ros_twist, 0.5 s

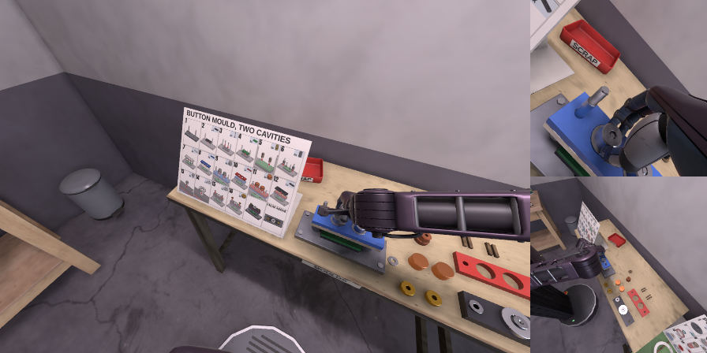R 461 -29 113, 0 0 -100, 99 14 0, 20, tips 13 23 104, 20 57 106, 5 54 105, -9 36 47, -18 35 43. Base. Camera 124 32 559, 63 30 -72, 43 -90 0

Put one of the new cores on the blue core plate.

twist: {linear: {x: 0.000, y: 0.000, z: -0.003}, angular: {x: 0.00, y: 0.00, z: 0.00}}
gripper: {position: 0.005}
thumb: {thumb_x: 0.000, thumb_y: 0.000, thumb_z: 0.000}
index: {index_x: 0.000, index_y: 0.000, index_z: 0.000}
middle: {middle_x: 0.000, middle_y: 0.000, middle_z: 0.000}
ring: {ring_x: 0.000, ring_y: 0.000, ring_z: 0.000}
little: {little_x: 0.000, little_y: 0.000, little_z: 0.000}
cmd_vel: {linear: {x: 0.000, y: 0.000}, angular: {z: 0.000}}
